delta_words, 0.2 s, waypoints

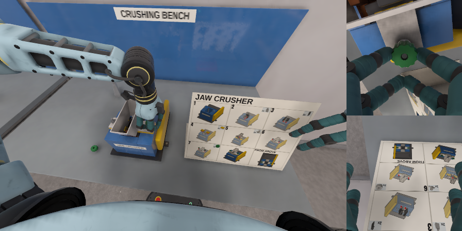R 387 271 123, 0 100 0, -100 0 9, 112, tips 19 -66 131, 19 66 131, -19 66 131, -19 -66 131. L -74 357 234, 0 100 0, 40 0 92, 22, tips 18 19 131, 19 -19 130, -19 -5 126, -19 5 126. Camera 542, 0 80 61, 100 0 0

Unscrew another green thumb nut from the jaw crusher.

R right 0 tipaway 0t500500500i500500500m500500500r500500500 L left 1 up 1 away 16 tipaway 1 ccw 53 close 15t500490497i500512496m500500501r500500501
